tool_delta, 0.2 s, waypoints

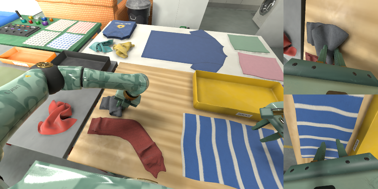R 421 423 156, 0 100 0, -14 0 99, 33. L -107 531 341, -45 89 8, 88 45 -14, 22. Base. Head 10 52. Camera 1405, 0 79 62, 100 0 0

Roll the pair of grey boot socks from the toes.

R500500500500500500500 L500498502500500500478 B500500500
